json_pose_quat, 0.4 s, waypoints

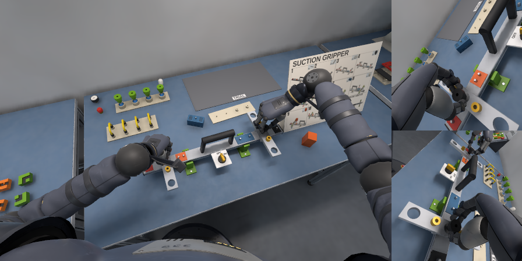R 536 -215 109, 0 -1 -100, -29 96 -1, 20, tips 14 29 124, 24 63 126, 6 64 126, -10 40 64, -21 39 58. L 377 141 109, -1 1 -100, -99 10 1, 20, tips 16 -29 123, 24 -64 124, 6 -64 124, -10 -40 63, -21 -40 57. Base. Head 6 57. Camera 119 7 689, 54 6 -84, 10 -99 0
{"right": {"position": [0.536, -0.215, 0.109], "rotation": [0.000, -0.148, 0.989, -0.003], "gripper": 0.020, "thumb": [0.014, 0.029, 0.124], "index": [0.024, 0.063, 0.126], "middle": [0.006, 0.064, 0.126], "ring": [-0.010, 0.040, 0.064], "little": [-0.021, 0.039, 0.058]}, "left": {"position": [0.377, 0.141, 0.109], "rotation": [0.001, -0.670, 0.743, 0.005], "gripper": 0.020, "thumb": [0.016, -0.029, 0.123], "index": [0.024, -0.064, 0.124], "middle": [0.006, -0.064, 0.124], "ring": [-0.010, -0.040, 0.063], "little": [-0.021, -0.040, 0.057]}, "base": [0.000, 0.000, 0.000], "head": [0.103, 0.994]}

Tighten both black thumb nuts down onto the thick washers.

{"right": {"position": [0.536, -0.215, 0.110], "rotation": [0.002, 0.297, 0.955, -0.002], "gripper": 0.005, "thumb": [0.017, 0.050, 0.117], "index": [0.022, 0.052, 0.122], "middle": [0.005, 0.053, 0.121], "ring": [-0.010, 0.040, 0.059], "little": [-0.021, 0.039, 0.054]}, "left": {"position": [0.378, 0.142, 0.110], "rotation": [0.001, -0.281, 0.960, -0.001], "gripper": 0.005, "thumb": [0.015, -0.047, 0.118], "index": [0.022, -0.056, 0.122], "middle": [0.006, -0.055, 0.121], "ring": [-0.010, -0.040, 0.059], "little": [-0.021, -0.040, 0.054]}, "head": [0.085, 0.988]}
